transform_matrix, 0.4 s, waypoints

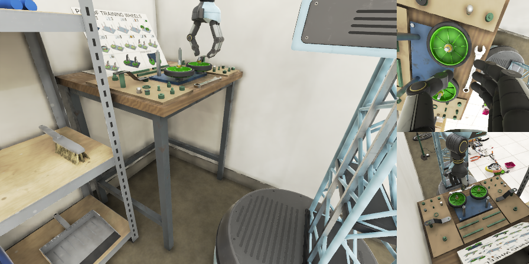R 544 -204 921, 1 0 -100, -99 -15 -1, 42, tips 0 -34 176, 30 32 178, 0 32 178, -30 32 178. Base. Camera 146 586 1012, 40 -78 -49, -88 -48 3
matrix: 0.152 -0.988 0.007 0.544 -0.988 -0.152 -0.002 -0.204 0.003 -0.007 -1.000 0.921; gripper: 0.042; thumb: 0.000 -0.034 0.176; index: 0.030 0.032 0.178; middle: 0.000 0.032 0.178; ring: -0.030 0.032 0.178
base: 0.000 0.000 0.000

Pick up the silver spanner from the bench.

matrix: -0.042 -0.999 0.000 0.499 -0.999 0.042 0.004 -0.166 -0.004 0.000 -1.000 0.888; gripper: 0.070; thumb: 0.000 -0.047 0.176; index: 0.030 0.045 0.178; middle: 0.000 0.046 0.178; ring: -0.030 0.046 0.178
